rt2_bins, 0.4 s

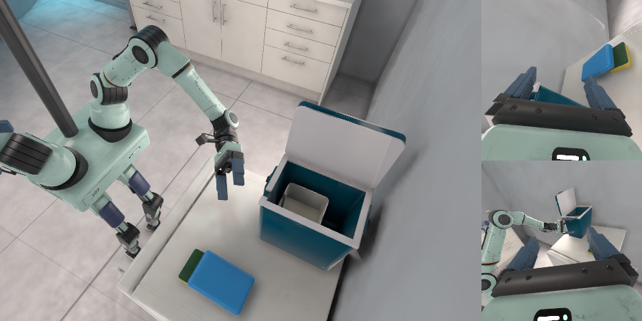R 193 -252 446, 76 64 -13, 64 -77 -6, 94. L 565 3 213, 53 -84 -14, -42 -11 -90, 94. Camera 761 -360 877, -26 55 -79, 89 45 3

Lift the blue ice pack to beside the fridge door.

0 128 128 128 128 128 128 0 132 94 84 152 104 115 0
